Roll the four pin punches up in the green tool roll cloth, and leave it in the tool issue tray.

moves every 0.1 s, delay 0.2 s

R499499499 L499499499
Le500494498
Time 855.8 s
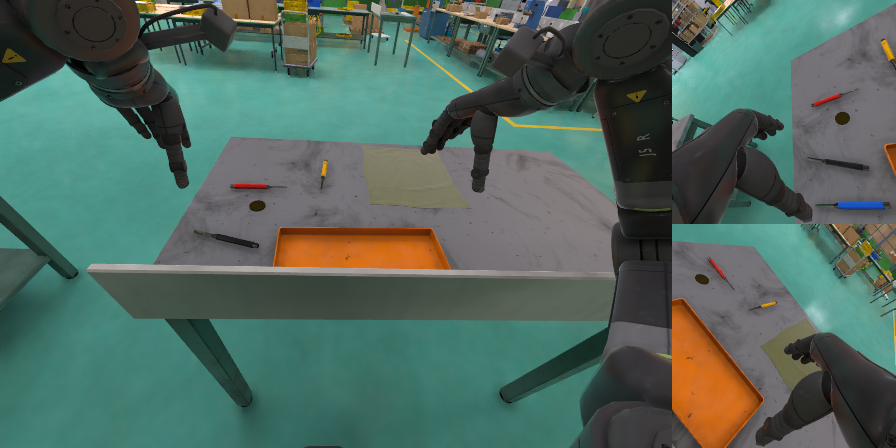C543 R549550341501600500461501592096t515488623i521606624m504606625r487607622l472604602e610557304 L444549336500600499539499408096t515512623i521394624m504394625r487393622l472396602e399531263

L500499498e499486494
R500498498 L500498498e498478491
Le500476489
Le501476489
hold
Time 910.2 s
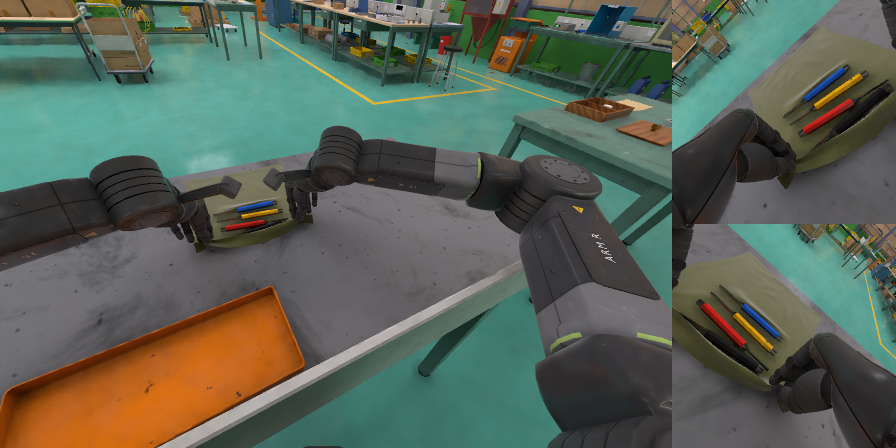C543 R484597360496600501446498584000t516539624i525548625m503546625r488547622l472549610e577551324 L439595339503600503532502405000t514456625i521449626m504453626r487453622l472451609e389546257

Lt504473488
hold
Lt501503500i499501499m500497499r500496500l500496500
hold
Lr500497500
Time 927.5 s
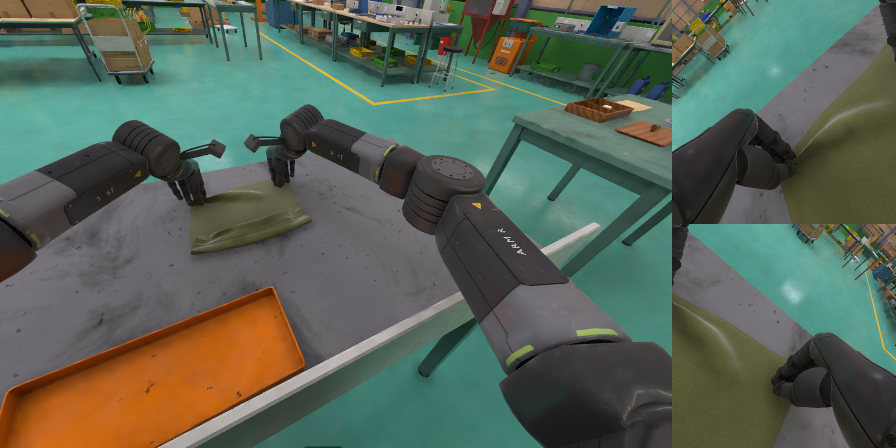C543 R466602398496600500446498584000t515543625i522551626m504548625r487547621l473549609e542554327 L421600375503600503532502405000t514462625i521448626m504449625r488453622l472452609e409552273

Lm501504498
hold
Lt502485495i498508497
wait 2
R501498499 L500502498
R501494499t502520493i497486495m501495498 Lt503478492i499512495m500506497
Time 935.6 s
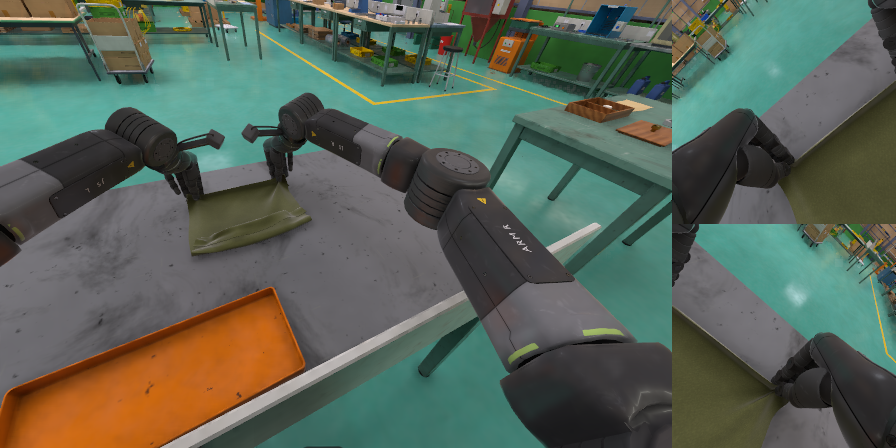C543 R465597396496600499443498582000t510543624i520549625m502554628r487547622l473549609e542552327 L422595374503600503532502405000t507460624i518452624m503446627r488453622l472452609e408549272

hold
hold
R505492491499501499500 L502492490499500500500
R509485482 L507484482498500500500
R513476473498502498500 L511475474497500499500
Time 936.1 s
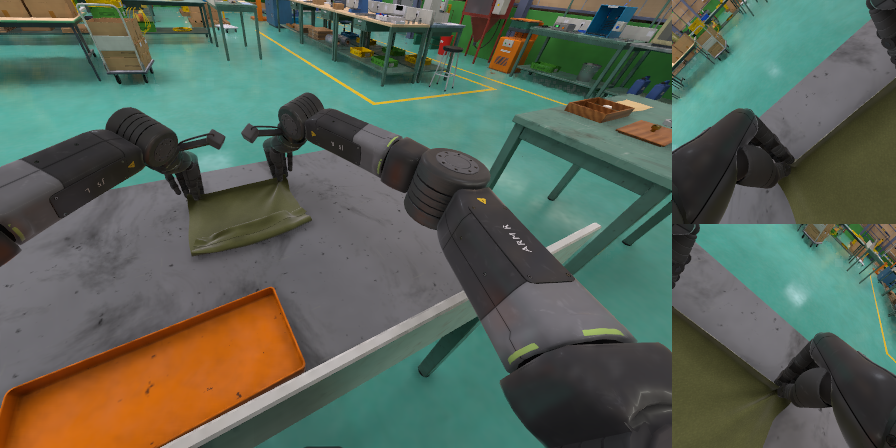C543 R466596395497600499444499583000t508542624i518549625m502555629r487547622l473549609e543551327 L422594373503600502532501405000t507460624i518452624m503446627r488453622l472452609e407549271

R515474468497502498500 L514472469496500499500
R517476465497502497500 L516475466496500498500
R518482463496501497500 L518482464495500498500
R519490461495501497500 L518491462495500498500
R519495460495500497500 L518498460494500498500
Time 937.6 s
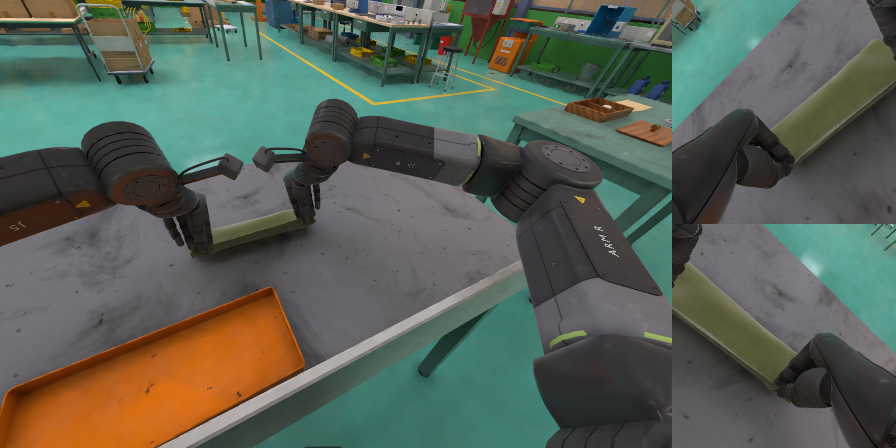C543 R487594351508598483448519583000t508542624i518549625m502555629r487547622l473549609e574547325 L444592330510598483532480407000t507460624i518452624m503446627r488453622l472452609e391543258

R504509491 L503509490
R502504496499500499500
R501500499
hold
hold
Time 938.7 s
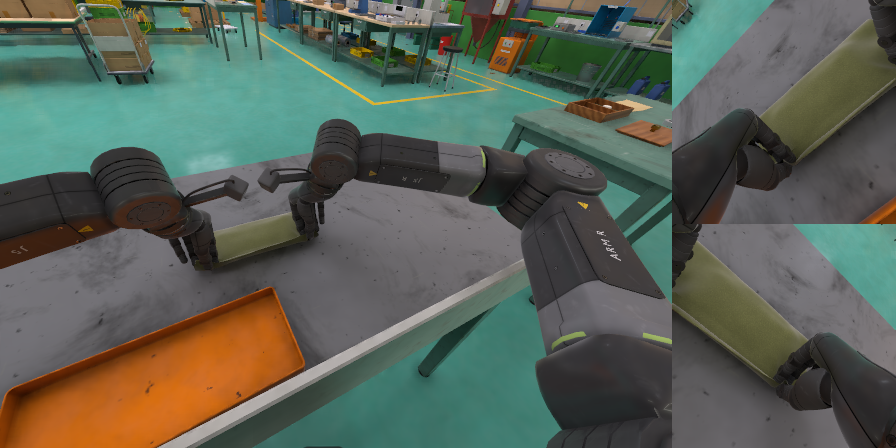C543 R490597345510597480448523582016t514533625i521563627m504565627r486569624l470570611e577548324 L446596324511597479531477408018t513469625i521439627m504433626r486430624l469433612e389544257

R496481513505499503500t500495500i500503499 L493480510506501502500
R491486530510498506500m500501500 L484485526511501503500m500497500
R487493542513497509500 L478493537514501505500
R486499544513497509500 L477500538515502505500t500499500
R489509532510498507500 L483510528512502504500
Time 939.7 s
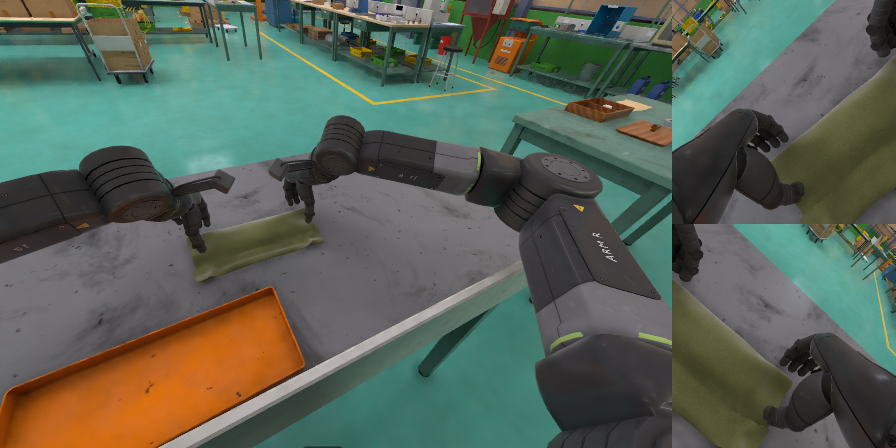C543 R485597363498600498443501582056t515511625i521583625m504582625r487583622l472585609e576551324 L437596339504600500530499405056t515489624i521417625m504417625r487417622l472416609e389547256

hold
hold
hold
R500502499 L500502498
R500504498 L500504499
R500506498 L500506499500501500500
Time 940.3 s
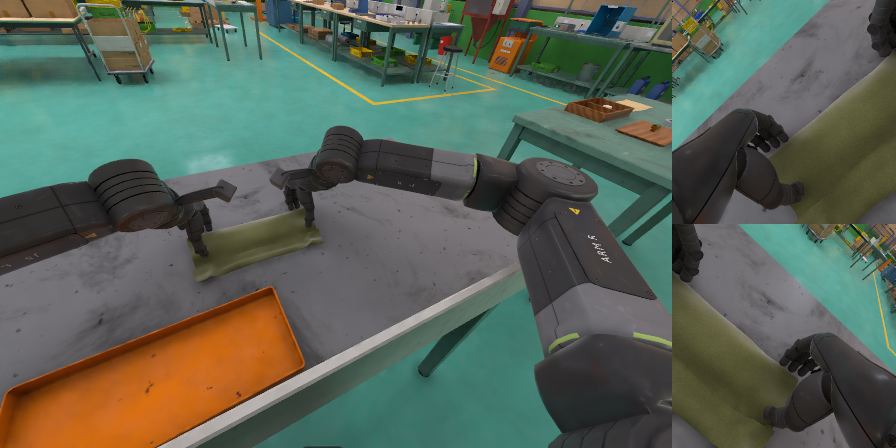C543 R485599363498600498443500582056t515511625i521583625m504582625r487583622l472585609e576552324 L437598340504600501530500405056t515489624i521417625m504417625r487417622l472416609e389548256

R500505498501501500500 L500505500
R500503499 L500504499
hold
hold
hold
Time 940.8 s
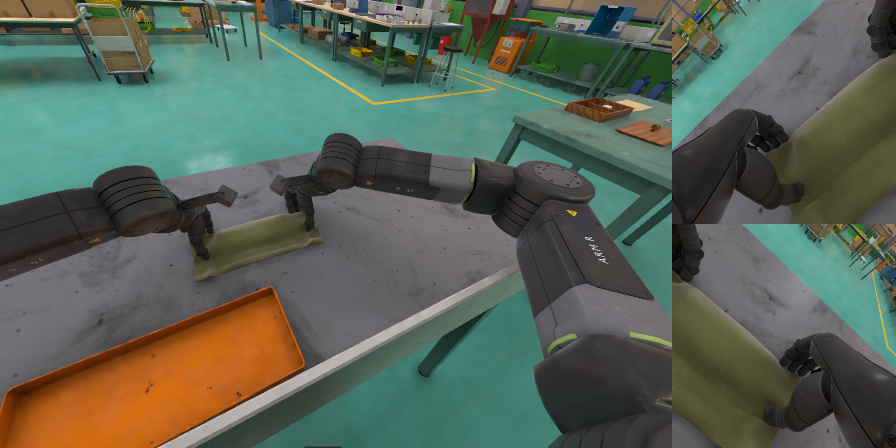C543 R485602363498600499444500583056t515511625i521583625m504582625r487583622l472585609e576553324 L437600340504600501529500404056t515489624i521417625m504418625r487417622l472416609e388549256

Rt500500499
Lt500500501
R499499500
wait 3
Rt500503500i500497500m500498500r500497500l500497500 Lt500499500i500503500m500503500r500503500l500502500
Rt500506500i500495500m500495500r500495500l500494500 Lt500496500i500505500m500505500r500505500l500504500
Ri500495500r500495500 Li500505500m500505500r500505500
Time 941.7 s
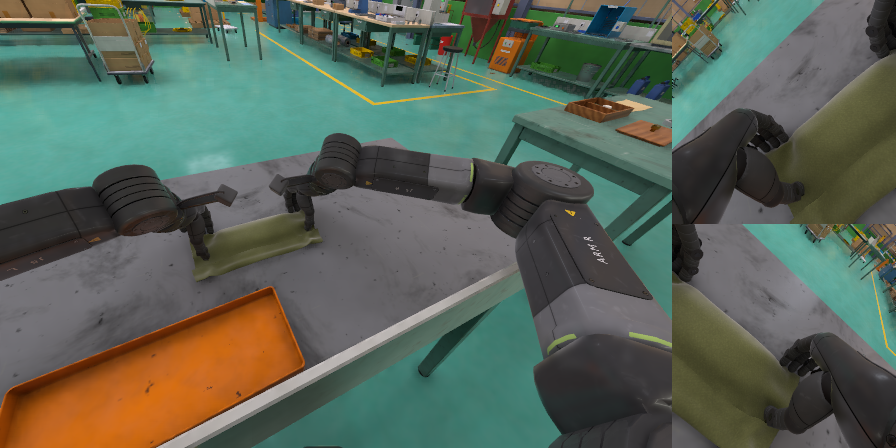C543 R484602364498600499444500583055t515512624i521582625m504582625r487583622l472584609e576553324 L437600340504600501529499404056t515488625i521418625m504418625r487417622l472416609e388549257

R500499498t500505500i500495500m500495500r500495500l500495500 Li500505500m500505500r500505500l500504500
Rt500504500i500495500m500496500r500495500l500494500 L499501499t500496500i500505500m500505500r500506500l500504500
Ri500495500m500496500r500495500l500494500 Lt500496500i500505500m500505500r500506500l500504500
Rt500503500i500495500m500496500r500495500l500494500 Lt500495500i500505500m500505500r500506500l500504500
Rt500503500i500495500m500496500r500495500l501494500 Lt500495500i500505500m500505500r500506500l500504500
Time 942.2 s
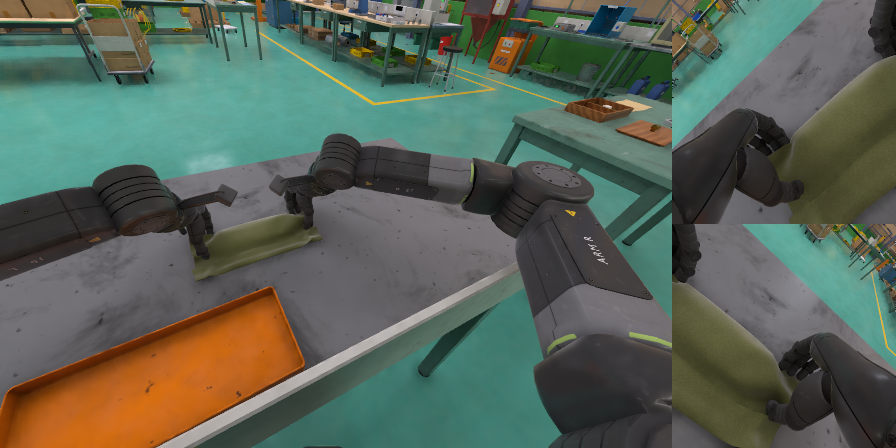C543 R484602363498600499444500583040t515519624i521574625m504574625r487575622l472574609e576553324 L437600340504600500529499404045t515485625i521426625m504426625r487426622l472423609e388549257

R500500499i500495500m500496500r500495500l501495500 L500502498t500494500i500505500m500505500r500506500l500504500
R499500498t500503501i500495500m500496501r500495500l500495500 Lt500494500i500505500m500505500r500506500l500504500
Rt500503501i500495500m500496501r500495500l500495500 Lt500494500i500505500m500505500r500506500l500505500
Rt500504500i500494500m500495500r500495500l500495500 Lt500493500i500505500m500505500r500506500l500505500
Rt500506500i500494500m500494500r500495500l500495500 Lt500493500i500506500m500505500r500506500l500505500
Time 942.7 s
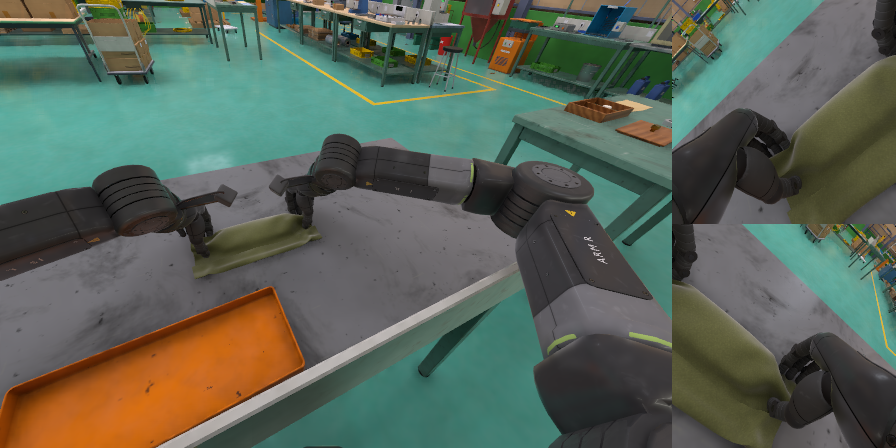C543 R484602363498600499444500583030t515522625i521567626m504568626r487567622l472566609e576553325 L437600340504600501529499404031t515480625i521433626m504434625r487436622l472429609e388549257

Rt500506500i500494500m500494500r500495500l500495500 Lt500493500i500506500m500505500r500506500l500506500
Rt500505500i500493500m500495500r500495500l500495500 Lt500492500i500506500m500505500r500506499l500506500
Rt500506500i500493500m500495500r500495500l500495500 L500502499t500493500i500507500m500505500r500506499l500506500
Rt500506500i500492499m500495500r500495500l500495500 Lt500492499i500507499m500505499r500506500l501506500
Rt500506500i500491499m500494500r500495500l500495500 Lt500492499i500508499m500506500r500505500l501506500
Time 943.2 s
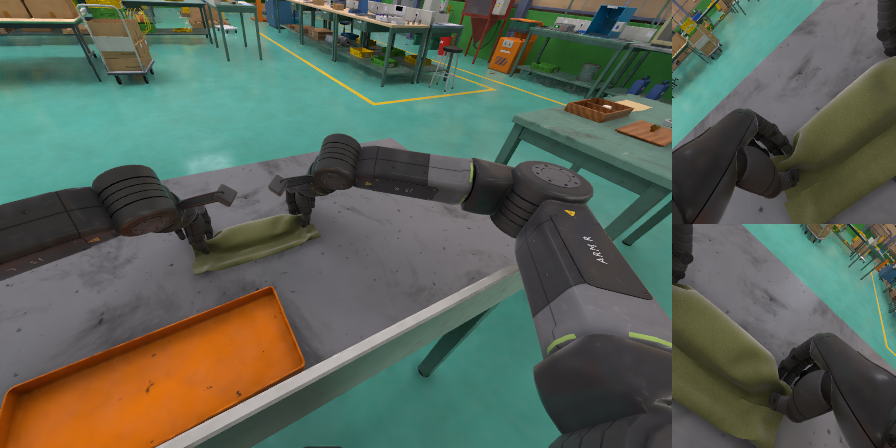C543 R484602363497600499444500583015t515529625i521560626m504560626r487559622l472558609e576553325 L437600340504600501529499404015t515470625i521440626m504441626r487445621l472438609e388549257

Rt500507500i500492499m500494500r500494500l500495500 Lt500493499i500508499m500505500r500505500l500506500
Rt499507500i500492499m500494500r500494500l500495500 Lt500494500m500505500r500505500l500506500
Rt499508499i500492498m500494499r500494500l501496500 Lt500497499i500508498m500506499l500506500
Rt499504499m500493499r500495500 Lt500498499i499503499m500506499l500505500
R500501499t500511497i499493498m500496498 L500501498t500496499i499504499
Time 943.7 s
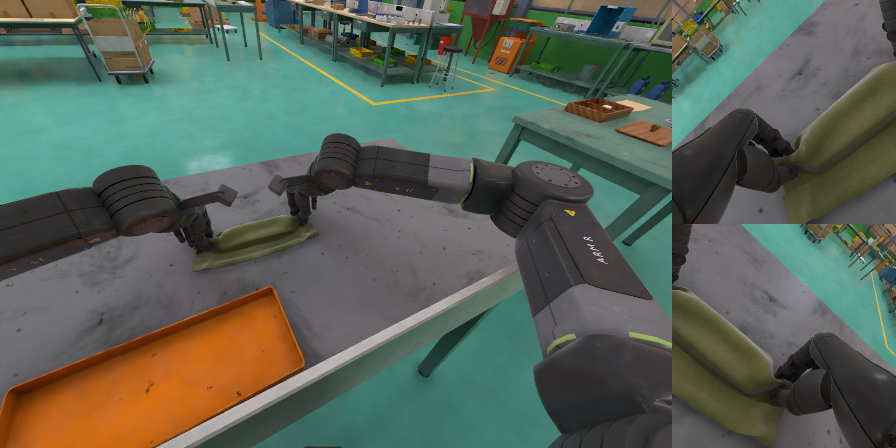C543 R484602363497600499444499583004t516534626i522552626m504553627r487550622l472550609e576553325 L437600340504600501529500404005t515466625i522446626m504447626r487453622l472448610e388549257

R500497498500500500500t501519494i498489496m501495497 L501497498500500500500t500486496i499507497m500502498
R499492497501500501500t502527490i498486494m501493496 L502492498501500500500t501478493i499512495m500504497
R499486497502500502500t502528489i498485494 L503486498502500501500t502473490i499515494m500506496
R498483497502500502500 L503483498503500501500
R499483497502500501500 L503483498503500501500
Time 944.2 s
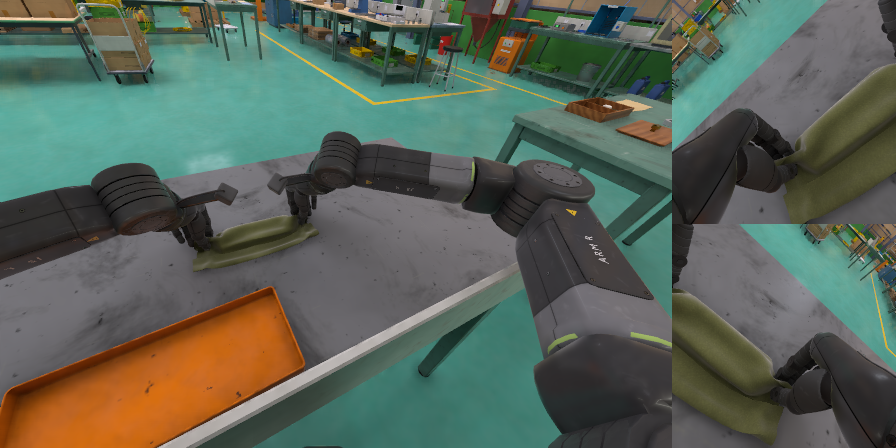C543 R484600362496600500444498582001t515535625i520552626m504552626r487547622l473549609e576552324 L437598339503600502529501404002t516464625i522447626m503448626r487453622l472451610e389548256

R499485497502500501500 L501486499
R499489498 L500490499502500500500
R500493499 L500494499501500500500
hold
hold
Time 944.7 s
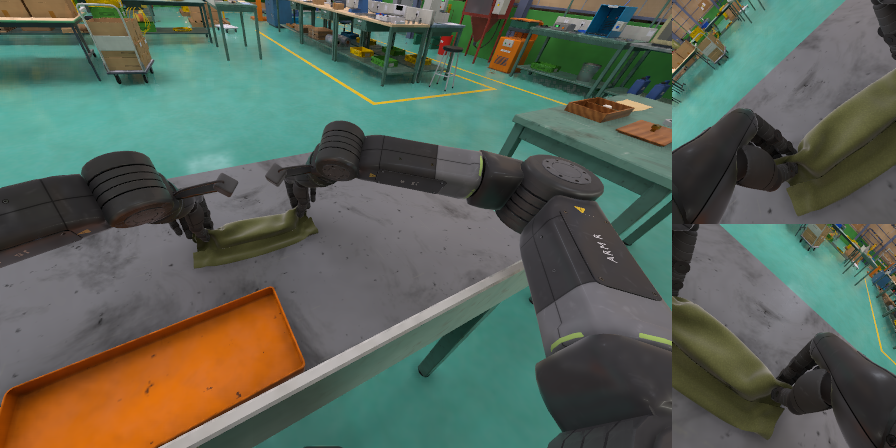C543 R483594362495600502444495582001t514535625i517552626m504552626r487547622l473549609e577550324 L438593339502600505529504404001t517464625i524447626m503448625r487453622l472451610e388546256

hold
hold
L500498498
R500493498 L500494498
R499484496501500501500 L499485496501500500500
R498473494502500501500 L499474495502500500500
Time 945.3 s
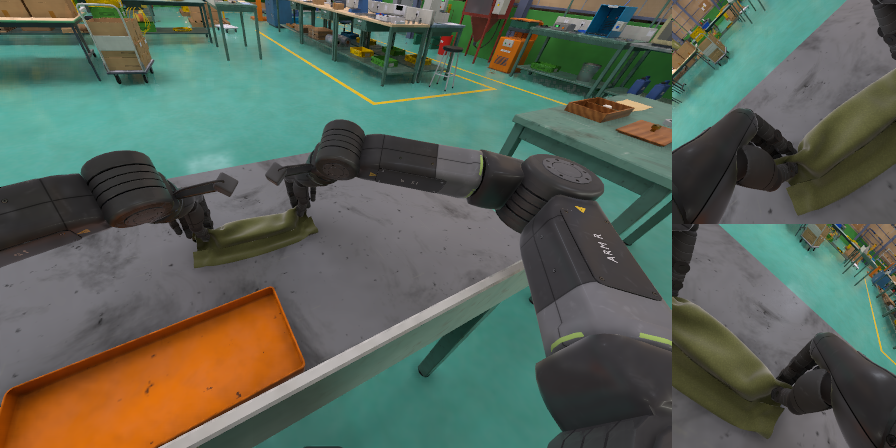C543 R483594362495600502444495582001t514535625i517552626m504552626r487547622l473549609e577550324 L438593339502600505529504404001t517464625i524447626m503448625r487453622l472451610e388545256

R498466492502500502500e500484499 L499465494503500501500
R497462489503500502500 L498461492504501501500
R497462485504499503500 L496461488505501501500
R493468478506499504500 L492467481506502502500
R489477469508499505500 L487476470509503503500
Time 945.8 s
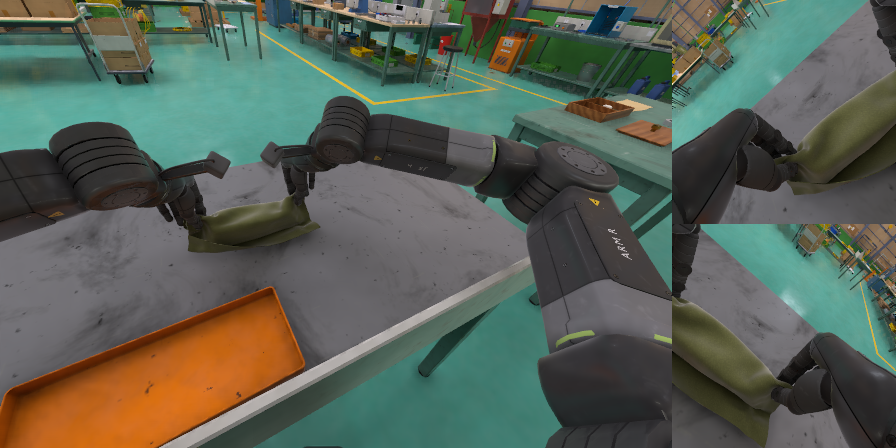C543 R482581359492600506444491582001t514535625i517552626m504552626r487547622l473549609e578543323 L438579337501600510528509405001t517464625i524447626m503448625r487453622l472451610e386539252

R486486462509499506500 L484485463510504503500
R487492462508499506500 L483492462510504502500e475504459
R488495466507499505500 L485496467508503502500e479503462
R489498471505499504500 L487500472507503501500
R492500479504499503500 L492501480505502501500
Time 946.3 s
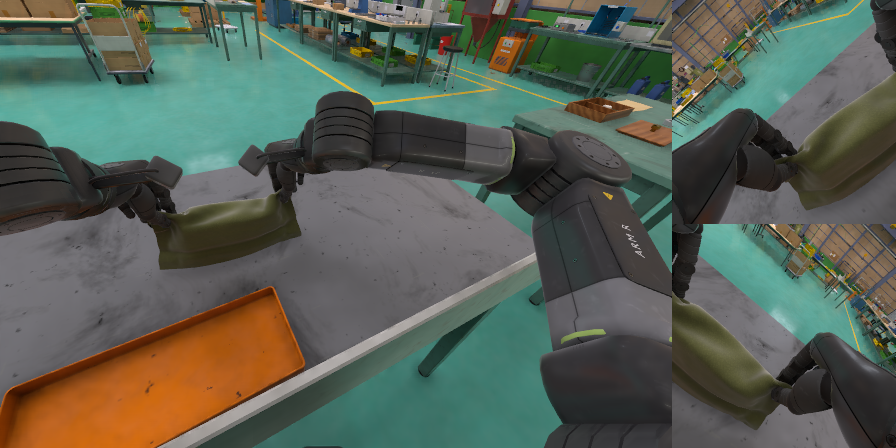C543 R477573345483597518444475579001t514535625i517552626m504552626r487547622l473549609e577542323 L431571323498597525523524406001t517463625i524447627m503448625r487453622l472451610e376538236

R496500489
hold
L501498499
hold
hold
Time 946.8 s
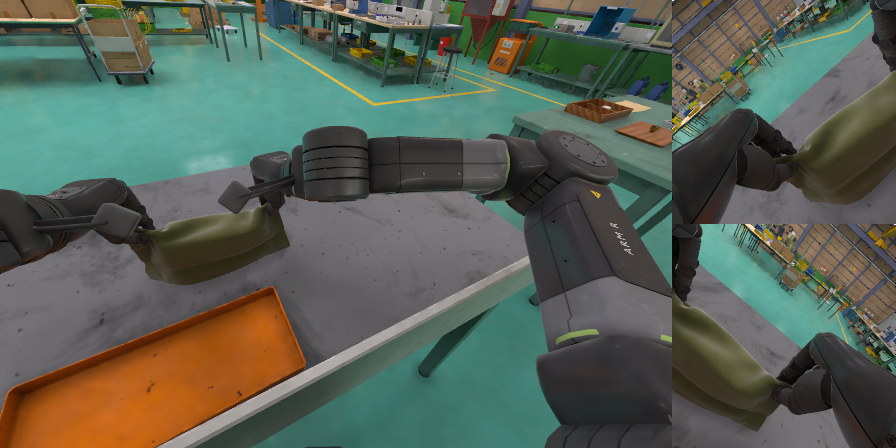C543 R474573338480595523444470577001t514535625i517552626m504552626r487547622l473549609e575542324 L428572317497595530521530407001t517463625i524447627m503448625r487453622l472451610e373540230

L500498499
hold
R502498499
hold
hold
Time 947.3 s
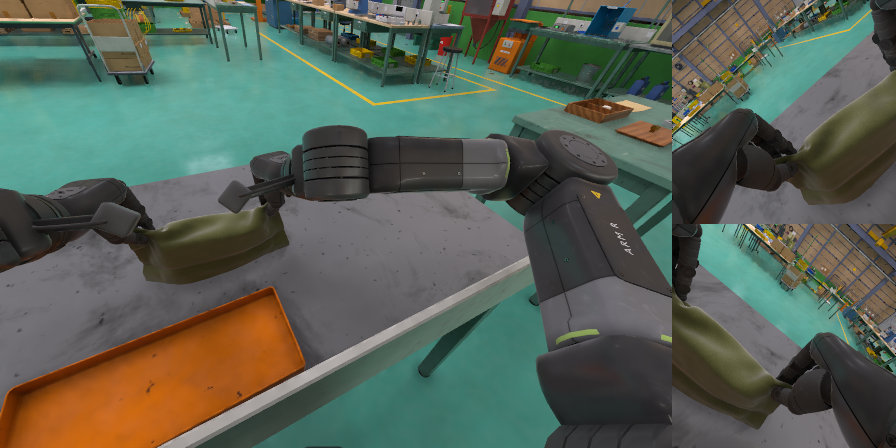C543 R474573338480595522444470577001t514535625i517552626m504552626r487547622l473549609e575542324 L428572317497595530521530407001t517463625i524447627m503448625r487453622l472451610e373540229

hold
B498501501
B489507504
B476515508
B463523513
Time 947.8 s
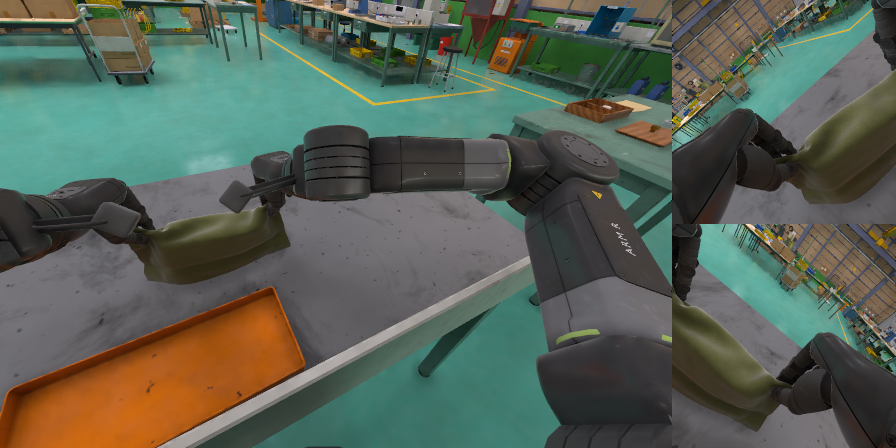C543 R474573338479595522444470577001t514535625i517552626m504552626r487547622l473549609e575542323 L428572317497595530521530407001t517463625i524447627m503448625r487453622l472451610e373540227

B455527516
B453528517
B458526515
B468520512
B482511507
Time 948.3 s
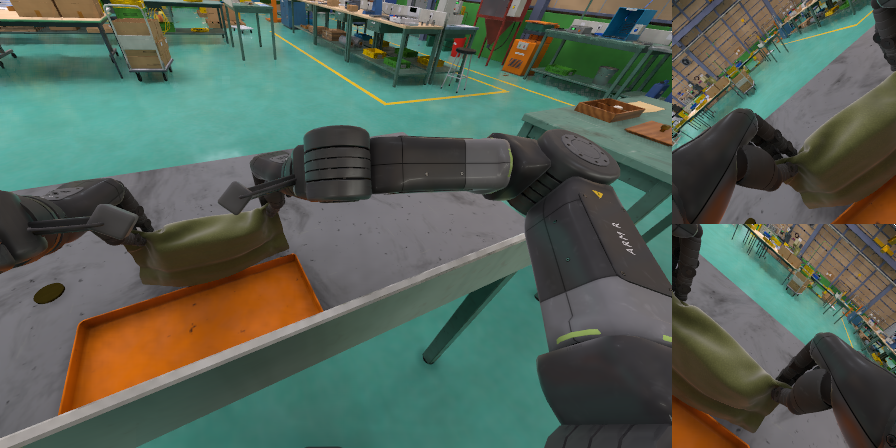C543 R474572338479595523444469577001t514535625i517552626m504552626r487547622l473549609e574542323 L428571317497595530521530407001t517463625i524447627m503448625r487453622l472451610e373540227

hold
hold
hold
hold
hold
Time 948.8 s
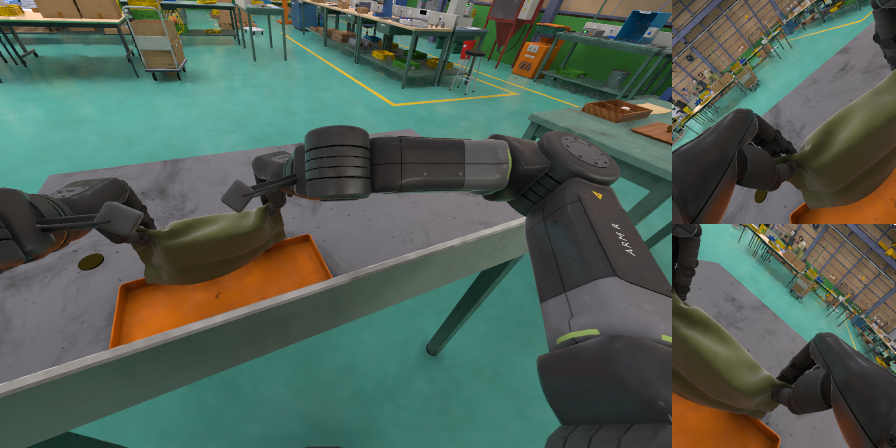C543 R474573339480595522444470577001t514535625i517552626m504552626r487547622l473549609e575542324 L428572318497595530521530407001t517463625i524447627m503448625r487453622l472451610e373540230

hold
hold
hold
hold
hold
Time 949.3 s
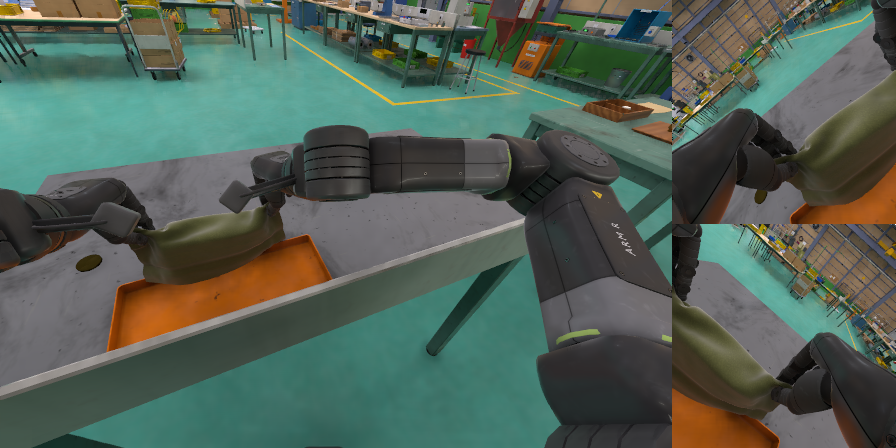C543 R474573338480595523444470577001t514535625i517552626m504552626r487547622l473549609e575542324 L428571317497595530521530407001t517463625i524447627m503448625r487453622l472451610e373540230

hold
R501497498
hold
hold
hold
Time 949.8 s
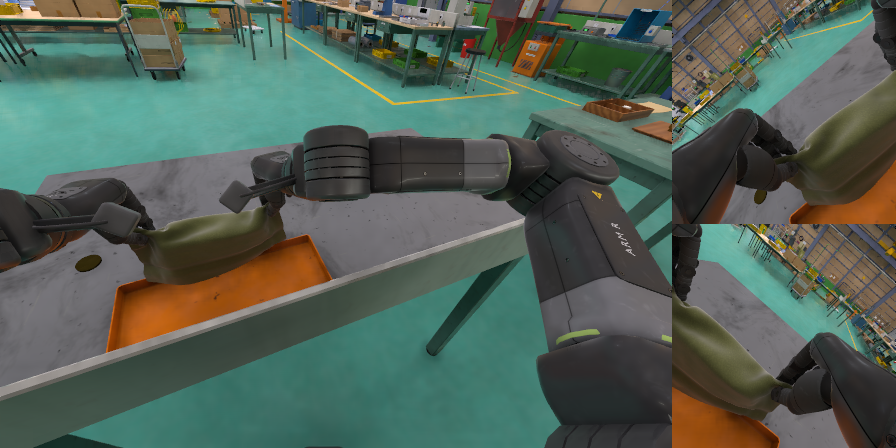C543 R474573338480595522444470577001t514535625i517552626m504552626r487547622l473549609e575542324 L428572317497595530521530407001t517463625i524447627m503448625r487453622l472451610e373540229

R500491499499500499500 L502490498498500500500
R501485499497499498500 L504483497496500499500
R503484495496499497500 L506481494495500499500
R505490491495499497500 L507489490495500498500
R505500490496500498500 L507500490496500499500
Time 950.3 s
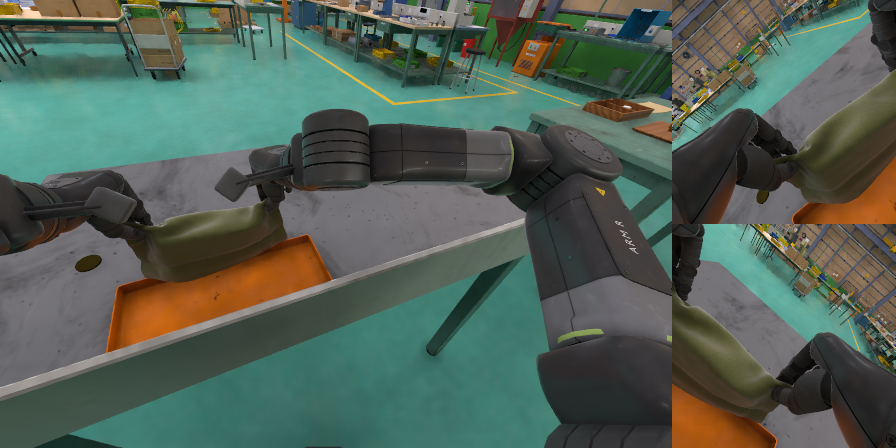C543 R474569338482596519443474578001t514535625i517552626m504552626r487547622l473549609e575540324 L429567316498597526521526406001t517463625i524447627m503448625r487453622l472451610e374537230

R504509492 L505510491497500499500
R503515496 L502515495
R502515498 L500514497
R501508499 L500508498
hold
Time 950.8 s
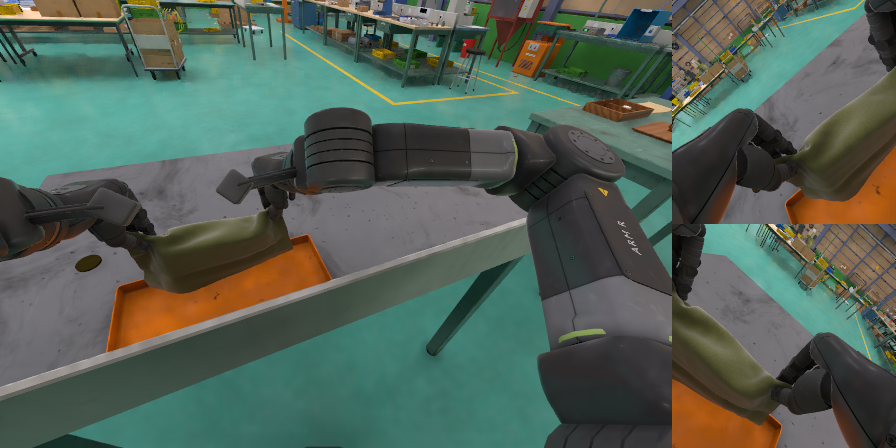C543 R476574335483597516442478579001t514535625i517552626m504552626r487547622l473549609e575541324 L431572313499598521521521405001t517463625i524447627m503448625r487453622l472451610e374538230

hold
hold
hold
hold
hold
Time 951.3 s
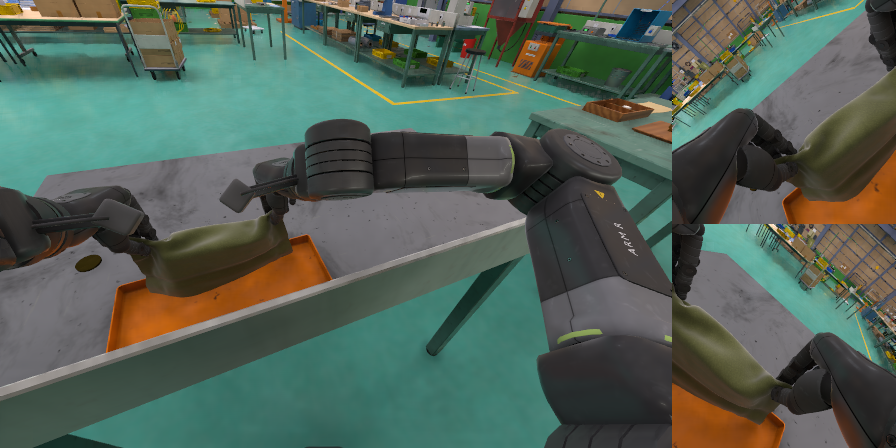C543 R476575335483597516442477579001t514535625i517552626m504552626r487547622l473549609e575542324 L431573313499598522521521405001t517463625i524447627m503448625r487453622l472451610e374539230

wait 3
R501499499
hold
R501503500 L500503499501500500500
R500509501502500501500 L500510500503500501500
R500516500 L500517498
R502519497 L502520496
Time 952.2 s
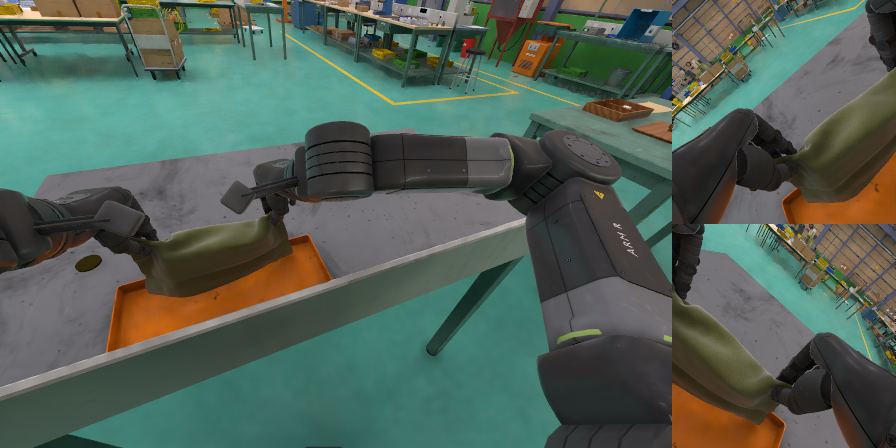C543 R476577335483597516442477578001t514535625i517552626m504552626r487547622l473549609e575543324 L431574313499597523521523405001t517463625i524447627m503448625r487453622l472451610e374540230

R504519493499500500500 L504520492499500500500
R506517489497500498500 L505518488497500499500
R507515486495500496500 L506516485494500498500
R507514484493500495500 L507514484491500498500
R507513483491500494500 L508513484489500498500
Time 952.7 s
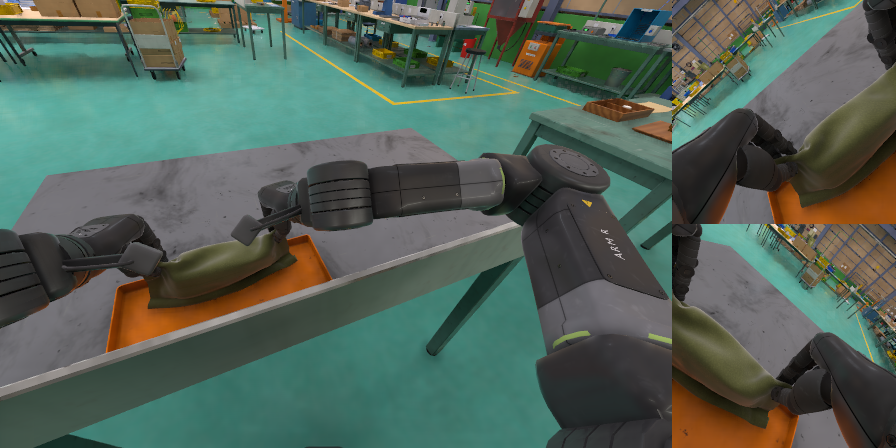C543 R477586332485598514442480579001t514535625i517552626m504552626r487547622l473549609e576547324 L433584309499598520521520404001t517463625i524447627m503448625r487453622l472451610e373544230

R507512483490500492500 L509511484487500497500e502495505
R507511484489500491500 L508510485487500497500e502496505
R506510486490500492500 L506509487487500497500e503497506
R505510489491500494500 L505510489489500498500e502498505
R503510492493500495500 L504510492492500498500e502500504
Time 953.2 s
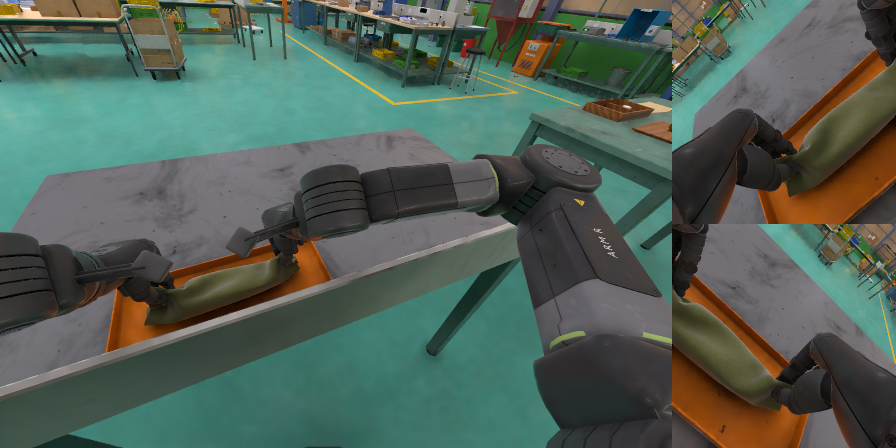C543 R481593324497600498441500581001t514535625i517552626m504552626r487547622l473549609e574547325 L436591302504600500522499402001t517464625i524447627m503449625r487453622l472451610e374543232

R502510495 L503510495495500499500
R501510497498500498500 L502509497497500499500
R501507498499500499500 L501506499
L500503499
hold
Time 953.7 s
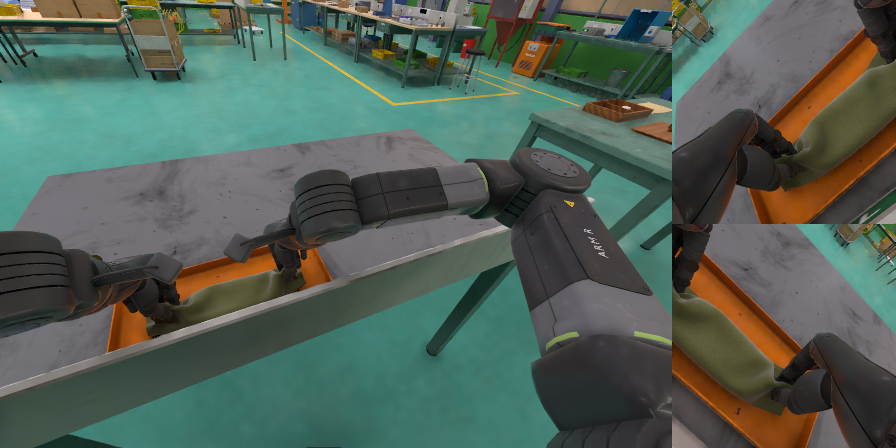C543 R482598321503600491441509580001t514535625i517551626m504551626r487547622l473549609e572549326 L437596300506599492522490403001t517464625i524447626m503449625r487453622l472451610e374545234

hold
hold
Li495514494r500499500
Rt502516494i504494498m500501499r499507501l498507501 Lt500486494i497506497m501499499r499492501l499494501
R500498500t501497498i503509500m500515500r498521502l497519502 L500498500t499505499i499487501m501485501r499481501l497482501
R500497500t500483499i503523500m500520500r500526500l499526500 L500497500t499519500i500480500m501480500r500474500l500472500
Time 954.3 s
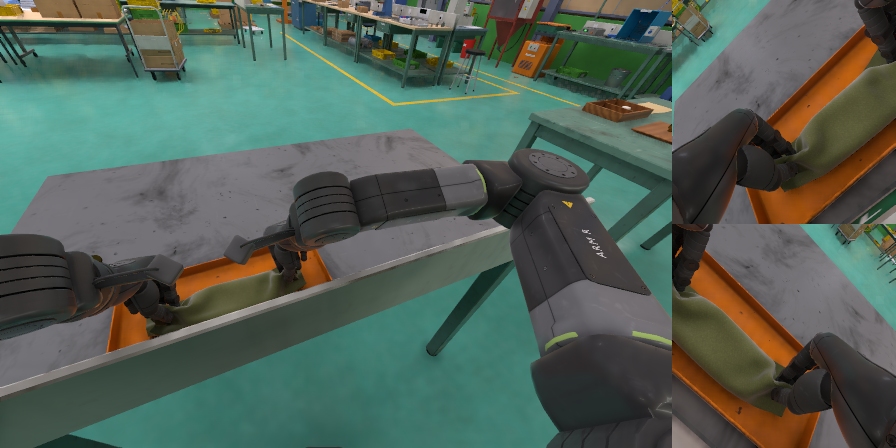C543 R482598321503600491441509580002t515535625i518552626m504552626r487548622l472551610e572549326 L437596300506599492522490403001t516463625i521446627m503448625r487451622l472450610e374545234

R500496500t500479499i501524499m500523499l501519499 L500496500t499523500i499480499m501483499r500481500l501480499
Ri501518499m500514499r502508498 L501496499t500517500i499486498m500486499r501491499l502489499
R501495500t500493500r501506499l501507499 L500495499t500506500m500492500r501493499l502494499
R501492500t500499500m500501500 L500492499
R502486501 L498487500
